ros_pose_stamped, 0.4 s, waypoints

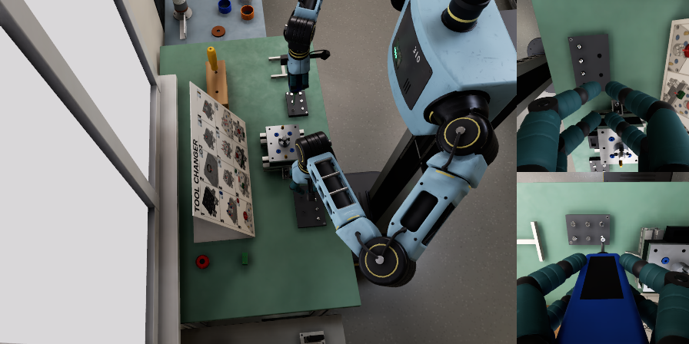R 323 -212 1034, -1 -1 -100, -2 100 -1, 31, tips 20 -23 129, 19 24 130, -19 26 130, -19 -25 130. L 340 146 1034, 0 1 -100, 100 -7 0, 3, tips 19 10 131, 19 -10 131, -19 -9 131, -19 10 131. Base. Camera 482 577 2106, -1 -41 -91, -100 8 -2
right_pose: {position: {x: 0.3231, y: -0.2115, z: 1.0336}, orientation: {x: 0.010, y: -1.000, z: 0.004, w: 0.006}}
right_gripper: {position: 0.0306}
right_thumb: {thumb_x: 0.0196, thumb_y: -0.0230, thumb_z: 0.1289}
right_index: {index_x: 0.0186, index_y: 0.0238, index_z: 0.1300}
right_middle: {middle_x: -0.0186, middle_y: 0.0259, middle_z: 0.1300}
right_ring: {ring_x: -0.0186, ring_y: -0.0255, ring_z: 0.1299}
left_pose: {position: {x: 0.3405, y: 0.1460, z: 1.0336}, orientation: {x: -0.730, y: -0.683, z: -0.002, w: 0.002}}
left_gripper: {position: 0.0034}
left_thumb: {thumb_x: 0.0186, thumb_y: 0.0100, thumb_z: 0.1311}
left_index: {index_x: 0.0186, index_y: -0.0096, index_z: 0.1309}
left_middle: {middle_x: -0.0186, middle_y: -0.0093, middle_z: 0.1306}
left_ring: {ring_x: -0.0186, ring_y: 0.0097, ring_z: 0.1308}
base: {forward: 0.0000, left: 0.0000, turn_left: 0.000}

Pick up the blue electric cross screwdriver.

right_pose: {position: {x: 0.3231, y: -0.2113, z: 1.0275}, orientation: {x: 0.010, y: -1.000, z: 0.004, w: 0.006}}
right_gripper: {position: 0.0159}
right_thumb: {thumb_x: 0.0189, thumb_y: 0.0011, thumb_z: 0.1185}
right_index: {index_x: 0.0186, index_y: -0.0144, index_z: 0.1082}
right_middle: {middle_x: -0.0186, middle_y: -0.0119, middle_z: 0.1111}
right_ring: {ring_x: -0.0186, ring_y: 0.0116, ring_z: 0.1109}
left_pose: {position: {x: 0.3403, y: 0.1463, z: 1.0336}, orientation: {x: -0.730, y: -0.683, z: -0.002, w: 0.002}}
left_thumb: {thumb_x: 0.0186, thumb_y: 0.0096, thumb_z: 0.1303}
left_index: {index_x: 0.0186, index_y: -0.0090, index_z: 0.1310}
left_middle: {middle_x: -0.0186, middle_y: -0.0094, middle_z: 0.1306}
left_ring: {ring_x: -0.0186, ring_y: 0.0096, ring_z: 0.1308}
base: {forward: 0.0000, left: -0.0001, turn_left: 0.000}
